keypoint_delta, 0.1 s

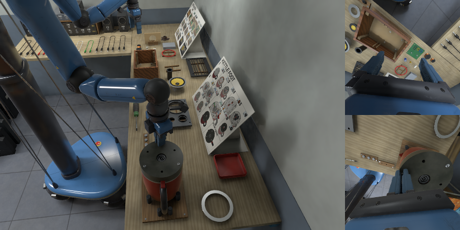R -44 609 483, 0 100 0, 54 0 -84, 8. L -231 570 1341, 0 100 0, -52 0 85, 94. Base. Camera 841, 0 70 71, 100 0 0

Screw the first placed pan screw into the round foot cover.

R501502501514501496487501503 L501500500500501499500501499 B500500500
